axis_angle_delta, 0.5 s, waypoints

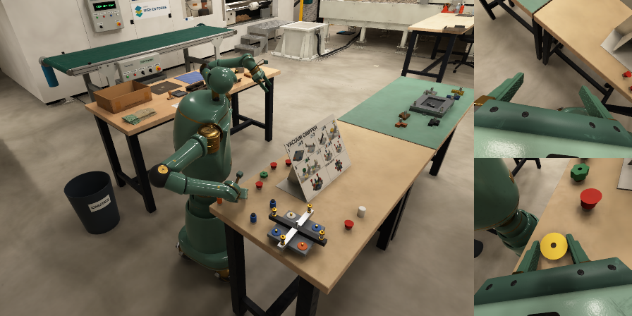R 227 -312 16, 11 73 -67, 99 -15 0, 51. L 369 435 277, 61 -10 -79, -17 -99 0, 110. Base. Camera 346 -1427 953, -9 83 -55, 100 8 -5

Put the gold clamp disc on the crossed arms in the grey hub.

right position: 0.6 -1.2 3.3; rotation: 0.12 -0.01 -0.99 2.3; gripper: 4.1
left position: 0.0 0.0 0.0
base: 0.0 0.0 0.0
